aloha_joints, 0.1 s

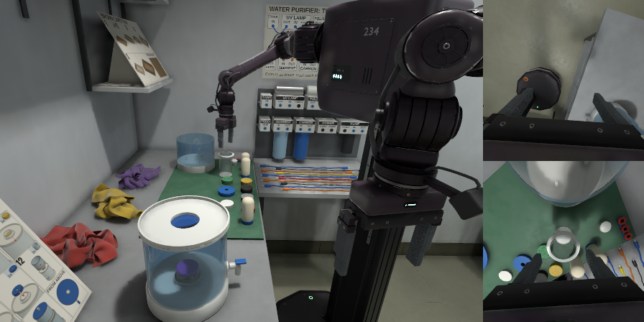R joints 85 119 -115 95 -61 0 -58, 161 -614 933, 0 1 -100, -83 -55 0, 80. L joints 125 66 -136 123 -71 4 -147, 383 298 1048, 0 0 -100, 94 -33 0, 110. Torso joints 855. Base. Camera 726 469 1322, -48 -80 -36, -86 50 3
[2.177, 1.149, -2.371, 2.142, -1.245, 0.078, -2.573, 1.00, 1.490, 2.078, -2.013, 1.666, -1.056, -0.002, -1.007, 0.73, 0.855, 0.000, 0.000, 0.000]

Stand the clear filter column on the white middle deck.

[2.177, 1.149, -2.371, 2.141, -1.245, 0.078, -2.573, 1.00, 1.489, 2.079, -2.012, 1.675, -1.057, -0.006, -1.001, 0.73, 0.855, 0.000, 0.000, 0.000]
